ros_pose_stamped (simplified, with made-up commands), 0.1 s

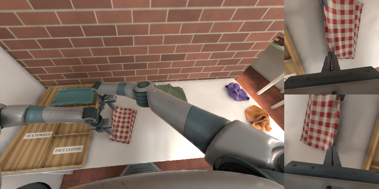R 597 170 850, -2 -17 -98, 8 98 -17, 2. L 407 186 850, -1 -17 -99, -9 -98 17, 4. Base. Head -7 51. Camera 132 -6 1580, 63 -7 -78, -11 -99 0
right_pose: {position: {x: 0.5966, y: 0.1697, z: 0.8499}, orientation: {x: -0.043, y: -0.995, z: 0.087, w: 0.005}}
right_gripper: {position: 0.0023}
left_pose: {position: {x: 0.4072, y: 0.1862, z: 0.8505}, orientation: {x: 0.995, y: -0.044, z: -0.002, w: 0.086}}
left_gripper: {position: 0.0036}
base: {forward: 0.0000, left: 0.0000, turn_left: 0.000}
head: {pan: -0.114, tilt: 0.884}

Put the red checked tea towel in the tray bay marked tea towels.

right_pose: {position: {x: 0.5964, y: 0.1733, z: 0.8534}, orientation: {x: -0.038, y: -0.996, z: 0.084, w: 0.005}}
right_gripper: {position: 0.0000}
left_pose: {position: {x: 0.4055, y: 0.1884, z: 0.8535}, orientation: {x: 0.996, y: -0.039, z: -0.006, w: 0.082}}
left_gripper: {position: 0.0032}
base: {forward: 0.0000, left: 0.0001, turn_left: 0.000}
